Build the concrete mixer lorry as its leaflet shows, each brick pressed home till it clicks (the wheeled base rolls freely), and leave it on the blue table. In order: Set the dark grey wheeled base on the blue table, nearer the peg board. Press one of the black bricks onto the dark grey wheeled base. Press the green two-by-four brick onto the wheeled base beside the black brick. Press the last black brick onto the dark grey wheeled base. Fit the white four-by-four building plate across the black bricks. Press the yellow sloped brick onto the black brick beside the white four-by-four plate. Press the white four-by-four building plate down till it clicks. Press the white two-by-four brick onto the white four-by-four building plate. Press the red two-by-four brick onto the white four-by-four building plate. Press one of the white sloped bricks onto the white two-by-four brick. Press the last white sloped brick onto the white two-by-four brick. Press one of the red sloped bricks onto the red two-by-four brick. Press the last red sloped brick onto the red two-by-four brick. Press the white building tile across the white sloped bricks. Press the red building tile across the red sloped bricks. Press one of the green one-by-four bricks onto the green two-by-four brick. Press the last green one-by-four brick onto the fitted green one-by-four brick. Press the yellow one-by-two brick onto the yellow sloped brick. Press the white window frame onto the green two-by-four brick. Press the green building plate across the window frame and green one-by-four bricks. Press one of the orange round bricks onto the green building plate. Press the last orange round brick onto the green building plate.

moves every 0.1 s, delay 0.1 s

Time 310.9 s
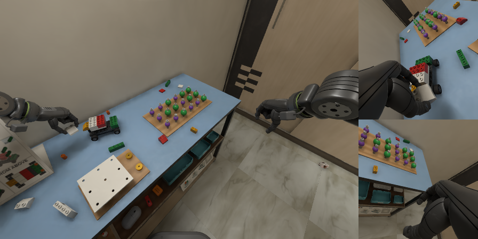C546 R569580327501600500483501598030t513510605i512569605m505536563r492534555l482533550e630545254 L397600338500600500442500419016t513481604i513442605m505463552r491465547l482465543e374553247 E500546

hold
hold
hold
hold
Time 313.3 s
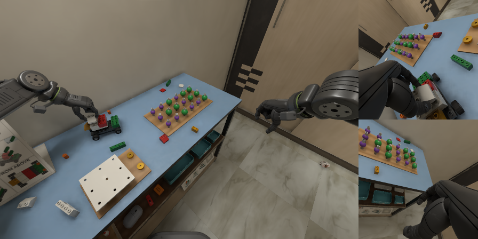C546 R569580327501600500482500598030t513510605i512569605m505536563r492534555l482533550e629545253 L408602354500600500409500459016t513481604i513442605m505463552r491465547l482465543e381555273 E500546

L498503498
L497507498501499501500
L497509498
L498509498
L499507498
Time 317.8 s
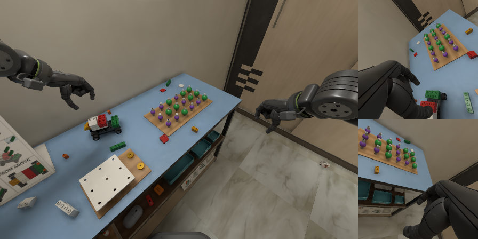C546 R569581327501600500482501598030t513510605i512569605m505536563r492534555l482533550e629545253 L426567338498600500456499410029t512489604i512432605m505464562r492467555l482468550e375546259 E500546

L521467482500479499500e506474506
L517473485500484499500e506472503
L511482490500489500500e504478500
L505490494
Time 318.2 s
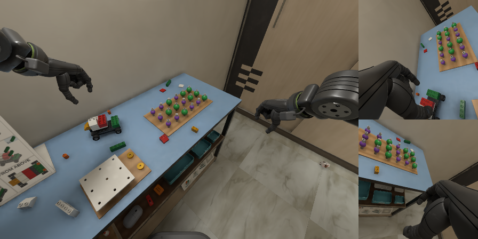C546 R569581327501600500482501598030t513510605i512569605m505536563r492534555l482533550e629545253 L432557333499600500476499403029t512489604i512432605m505464562r492467555l482468550e377539261 E500546

hold
hold
hold
hold
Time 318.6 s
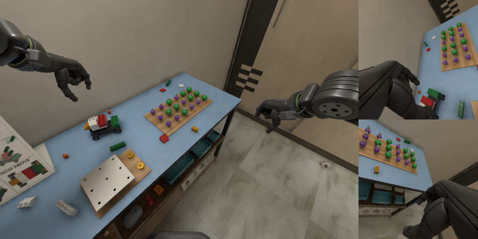C546 R569580327501600500482501598030t513510605i512569605m505536563r492534555l482533550e629545253 L434553331499600500483499401029t512489604i512432605m505464562r492467555l482468550e378535260 E500546

hold
B500500504
B500500511
B500500519
B500500527
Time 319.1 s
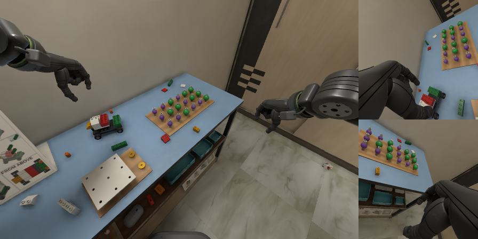C546 R569580327501600500482500598030t513510605i512569605m505536563r492534555l482533550e629545252 L434553331499600499483499401029t512489604i512432605m505464562r492467555l482468550e378535261 E500546

B500500536
B500500543
B500500550
B500500556
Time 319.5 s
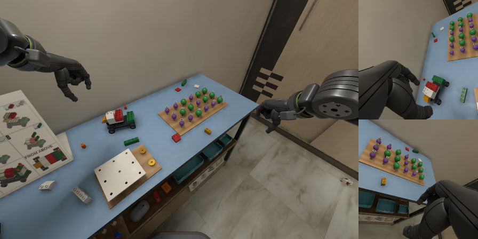C546 R569580327501600500482501598030t513510605i512569605m505536563r492534555l482533550e629545251 L434553331499600499483499402029t512489604i512432605m505464562r492467555l482468550e378535263 E500546

B500500563
B500500568
B500500573
B500500577
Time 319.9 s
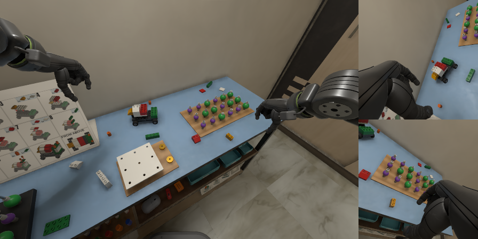C546 R569580327501600500482501598030t513510605i512569605m505536563r492534555l482533550e628545253 L434553331499600499483499402029t512489604i512432605m505464562r492467555l482468550e377535260 E500546

B500500581
B500500584
B500500586
B500500587
